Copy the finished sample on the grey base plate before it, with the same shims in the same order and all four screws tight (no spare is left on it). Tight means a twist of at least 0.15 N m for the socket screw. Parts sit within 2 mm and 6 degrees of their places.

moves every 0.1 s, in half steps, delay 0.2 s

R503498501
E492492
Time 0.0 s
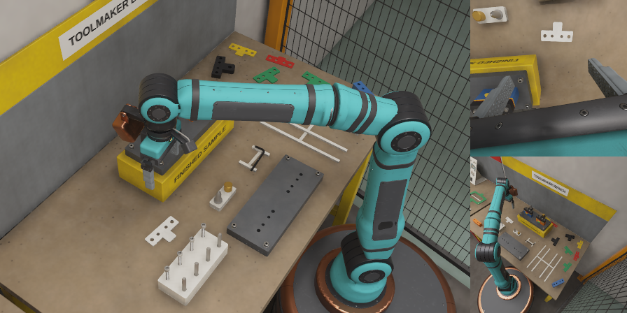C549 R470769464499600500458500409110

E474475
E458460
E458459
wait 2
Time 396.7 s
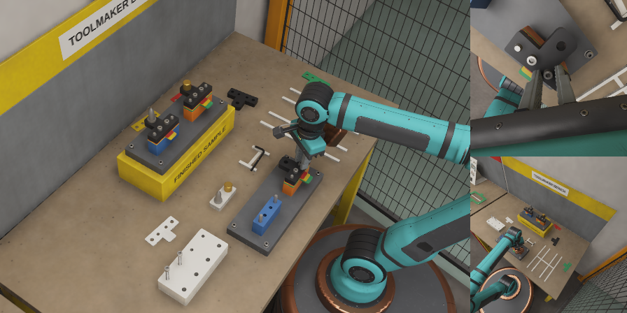C549 R562802500501600501450500587020

R501498499500388500500
R502498499500388500500
R502500499500388500500
R502500499500414500500
R500500500500452500500
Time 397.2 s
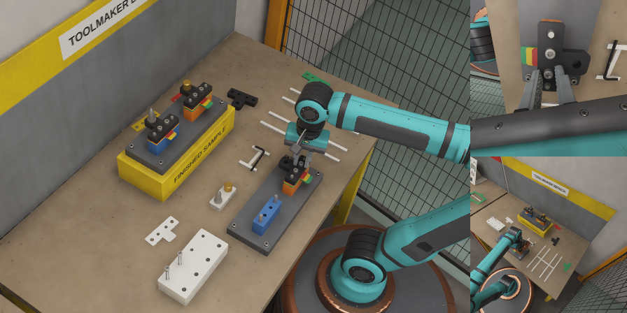C549 R562802500500600501402500519020

hold
hold
hold
R502498498500500502480
hold
hold
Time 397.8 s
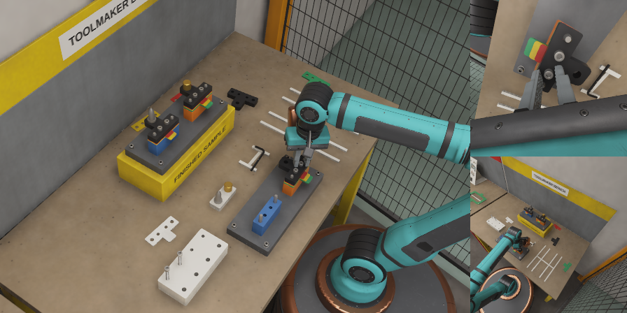C549 R562802500500600501401500489020

hold
R502500500500502498500
R502498500500528498500
R502498500500566500500
R502498500500596500500
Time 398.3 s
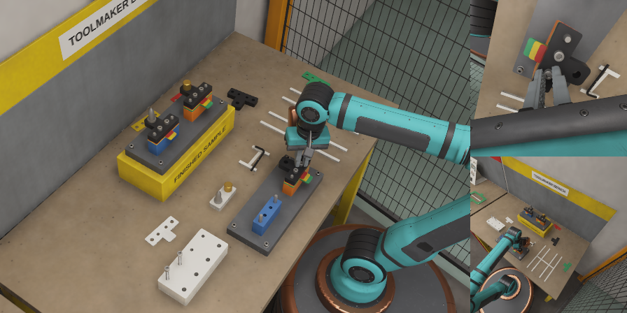C549 R562802500499600501401500490012

R502498500500610500500
R500498500500612500500
R500498500500612500500
R500498500500612500500
R500498500500612500500
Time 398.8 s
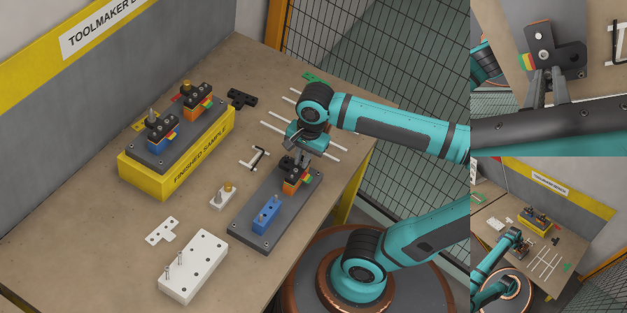C549 R562802500500600501420499560012

R500498500500586500500
R500498500500548500500
hold
hold
hold
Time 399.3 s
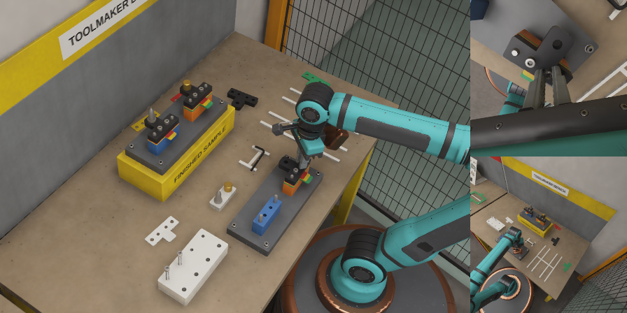C549 R562802500500600501472499596012

R500498500500500500515
R500498500500500500508
hold
hold
R500498500500498500500
R500500500500472500500
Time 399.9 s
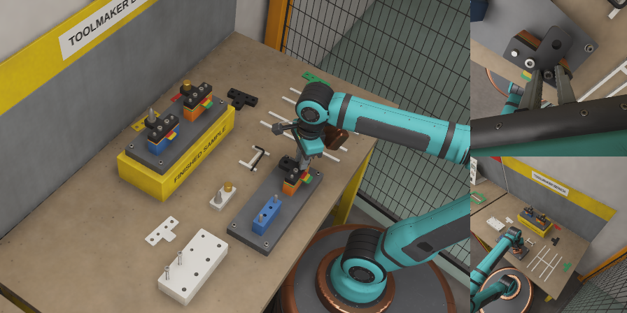C549 R562802500500600501472499596020

R500500500500434500500
R500500500500404500500
R500498500500392500500
R500498500500388500500
R501498501500388500500
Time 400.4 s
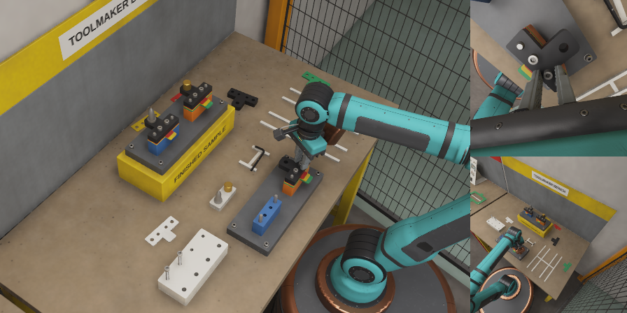C549 R562802500500600501443499582020

R503498500500386500500
R502498499500388500500
R502498499500414500500
hold
R500500500500484500500
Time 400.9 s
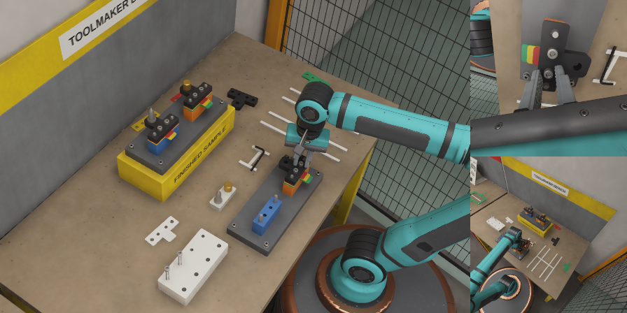C549 R562802500500600501400500510020

hold
hold
R500498500500500500480
hold
hold
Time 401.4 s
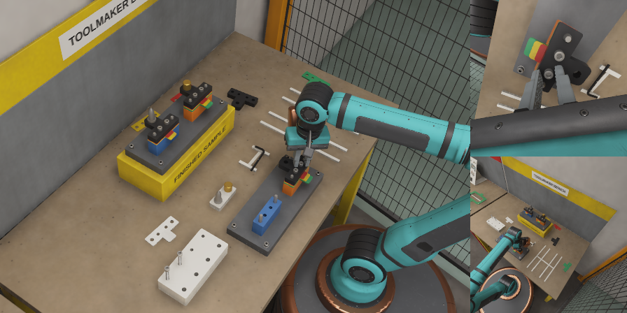C549 R562802500500600501401500489020

hold
R502498500500502500500
R502498500500528500500
R502498498500566500500
R502498500500596500500
R502498500500608500500
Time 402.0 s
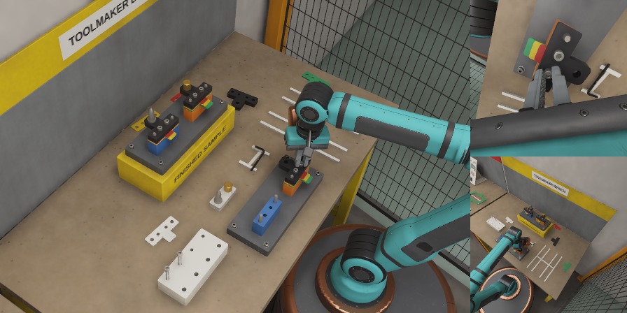C549 R562802500500600500400500493012

R500498500500612500500
R500498500502612499500
R500498500500614500500
R500498500500612500500
R500500500500586500500
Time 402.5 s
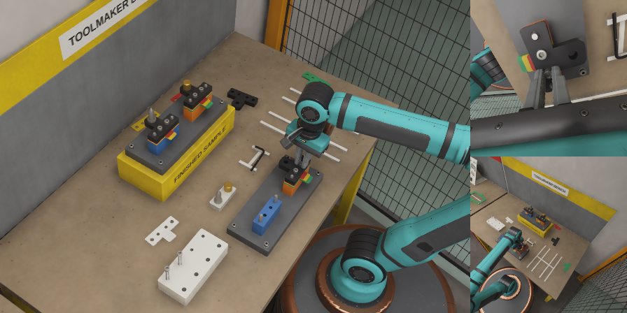C549 R562802500500600501426500567012

hold
R498498499500516500500
hold
hold
R500498500500500500500
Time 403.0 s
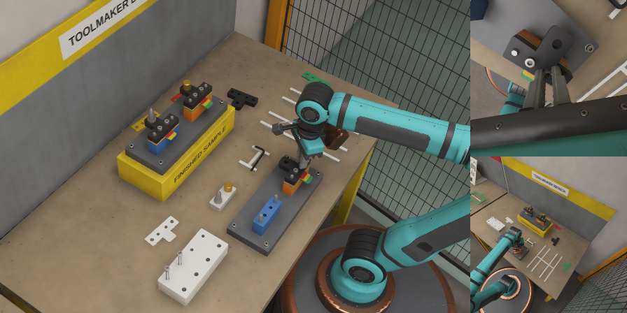C549 R562802500501600501472500596012

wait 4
R500498500500500500514
R500498500500500500508
hold
hold
R500500500500478500500
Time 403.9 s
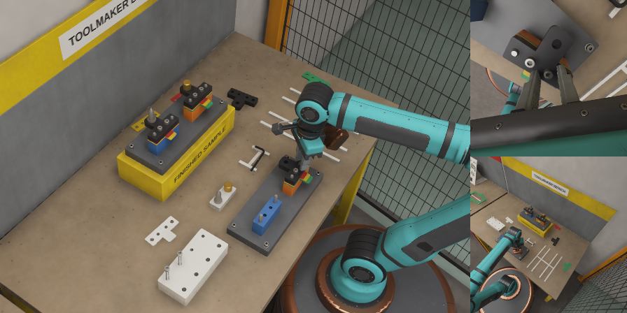C549 R562802500501600501473500596025

R498500501500442500500
R497500501500408500500
R499498502500392500500
R503498499500388500500
R501498499500388500500
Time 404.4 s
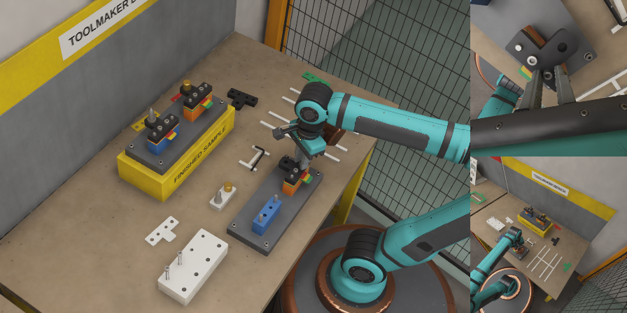C549 R562802500501600501446500584020

R502498499500388500500
R500498500498386501500
R500498500500408500500
R500498500500444500500
hold
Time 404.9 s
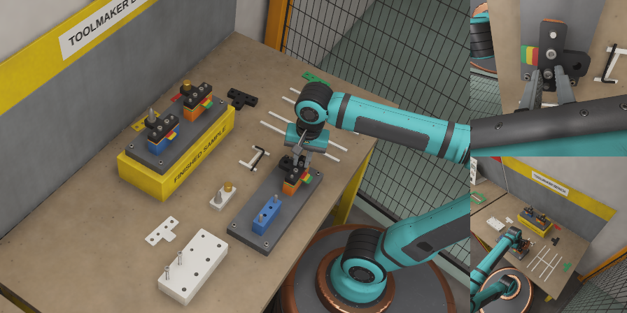C549 R562802500500600501401500513020

hold
hold
hold
R502498498500502502480
hold
R500500500500500500500
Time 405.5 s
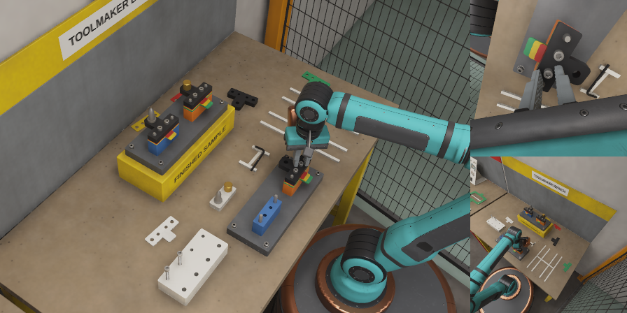C549 R562802500500600501401500489020

hold
R500500500500520500500
R500500500500558500500
R502500500500592500500
R502498500500608500500
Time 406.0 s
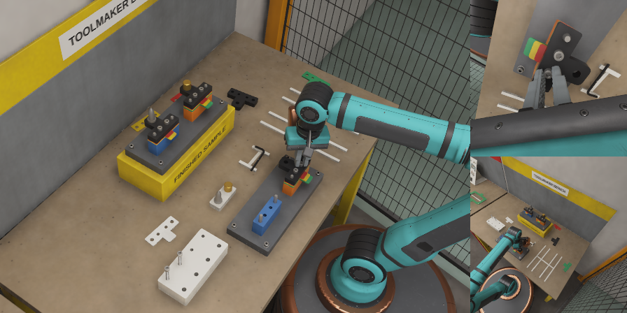C549 R562802500500600501400500492012

R502498500500612500500
R500500500500612500500
R500500500500612500500
R500500500500612500500
R499500502500592500500
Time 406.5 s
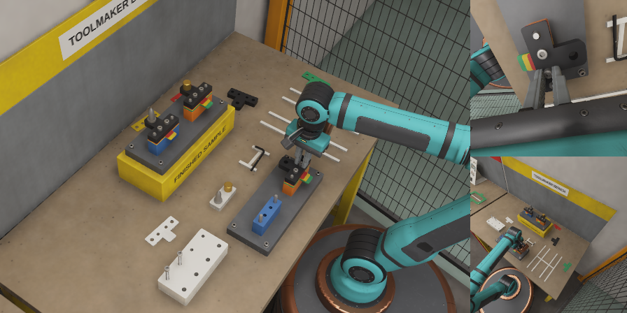C549 R562802500500600501423499564012

R500498500500480500500
hold
hold
hold
hold
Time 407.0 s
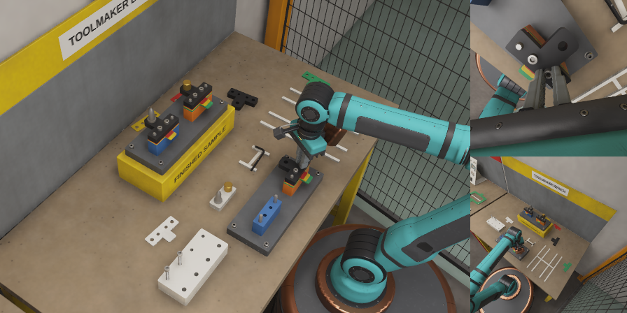C549 R562802500500600500449500586012

R500498500500500500515
R500498500500500500510
hold
hold
R500498500
